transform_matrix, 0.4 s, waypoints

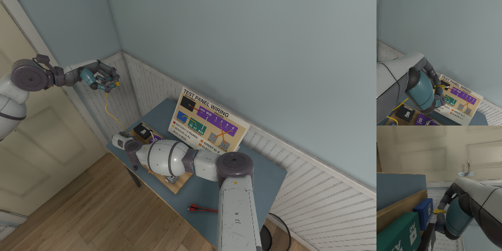R 717 291 73, 78 10 -62, -2 99 14, 0, tips 22 43 133, 28 69 135, 9 55 79. L 702 227 469, 3 -85 -53, -100 -4 0, 0, tips 25 -42 134, 27 -67 136, 9 -56 79. Base. Camera 233 -125 910, 60 9 -80, 18 -98 3
right matrix: -0.625 -0.022 0.780 0.717 0.093 0.990 0.103 0.291 -0.775 0.137 -0.617 0.073; gripper: 0.000; thumb: 0.022 0.043 0.133; index: 0.028 0.069 0.135; middle: 0.009 0.055 0.079
left matrix: 0.023 -0.999 0.031 0.702 -0.529 -0.039 -0.847 0.227 0.848 0.003 -0.530 0.469; gripper: 0.000; thumb: 0.025 -0.042 0.134; index: 0.027 -0.067 0.136; middle: 0.009 -0.056 0.079
base: 0.000 0.000 0.000

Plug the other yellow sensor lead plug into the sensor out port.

right matrix: -0.625 -0.022 0.780 0.717 0.093 0.990 0.103 0.291 -0.775 0.137 -0.617 0.065; thumb: 0.026 0.061 0.123; index: 0.031 0.051 0.124
left matrix: 0.023 -0.999 0.031 0.703 -0.529 -0.039 -0.848 0.227 0.848 0.003 -0.530 0.469; thumb: 0.027 -0.053 0.129; index: 0.029 -0.058 0.131; middle: 0.009 -0.055 0.078
